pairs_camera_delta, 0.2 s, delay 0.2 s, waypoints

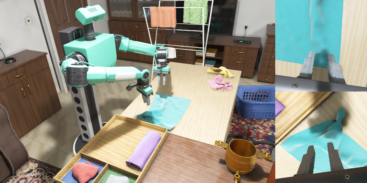R 56 65 1332, 17 81 56, -53 -40 74, 25. L 173 -60 1542, 4 94 35, -88 -13 46, 25. Base. Camera 1668, -7 -86 -51

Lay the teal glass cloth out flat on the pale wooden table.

R: position x=+17 y=+49 z=+21 rotation rx=+1.7 ry=-9.1 rz=-9.4 grip=-20 | L: position x=-54 y=+93 z=-36 rotation rx=-2.0 ry=-1.1 rz=+2.2 grip=-20 | base forward=+0 left=+0 turn_left=+0.0
